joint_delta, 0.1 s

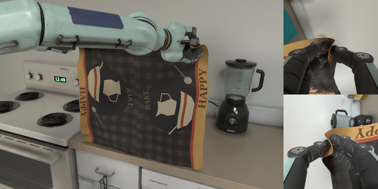R joints 94 13 68 82 17 10 127, 644 -737 477, 92 -34 -20, -18 7 -98, 0, tips 0 -9 178, 15 7 180, -15 5 178. L joints -11 52 73 91 79 -86 105, 641 -233 477, 92 -35 -20, 18 -7 98, 0, tips 0 8 177, 15 -7 179, -15 -7 179. Torso joints 486. Camera -138 -862 569, 88 35 -32, 38 -93 1

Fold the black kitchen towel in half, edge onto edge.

R389511395501492457534500t500521490i500482492m500486493 L522522495502458540487500t500480490i500515493m500516493
